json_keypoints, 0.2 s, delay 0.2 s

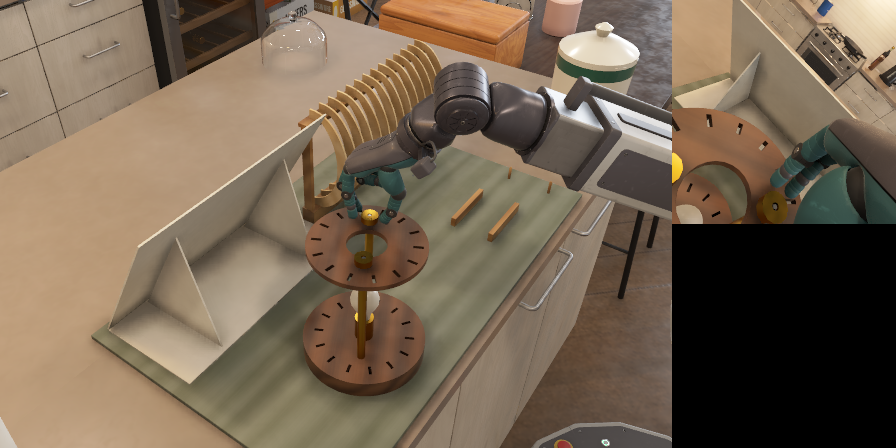R 616 190 1174, -1 0 -100, 100 -8 -1, 31, tips 15 24 122, 24 70 123, 6 71 123, -9 31 78, -18 32 70. Base. Camera 390 914 1776, 28 -72 -64, -94 -35 -1
{"arm": {"points": [616.5, 190.1, 1294.1, 590.3, 192.1, 1174.2, 641.4, 188.2, 1174.0], "thumb": [14.9, 24.3, 121.8], "index": [23.6, 70.5, 123.0], "middle": [6.1, 70.6, 122.6], "ring": [-8.6, 31.0, 78.0], "little": [-17.9, 32.1, 70.0]}, "base": [0.0, 0.0, 0.000]}

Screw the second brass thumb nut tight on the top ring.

{"arm": {"points": [616.8, 189.8, 1291.1, 591.9, 191.7, 1171.2, 640.4, 188.0, 1170.9], "thumb": [14.9, 26.3, 121.8], "index": [23.6, 67.5, 123.0], "middle": [6.1, 68.6, 122.6], "ring": [-8.9, 30.9, 78.0], "little": [-17.7, 32.3, 70.4]}}
